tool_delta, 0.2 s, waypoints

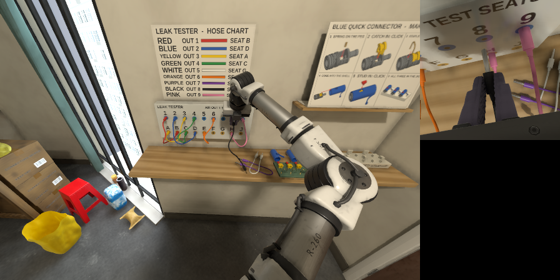R 112 290 607, 2 87 50, 100 0 -5, 12. Base. Camera 1364, 0 54 84, 100 0 0

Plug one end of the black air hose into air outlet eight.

R502502502500500500488 B500500500
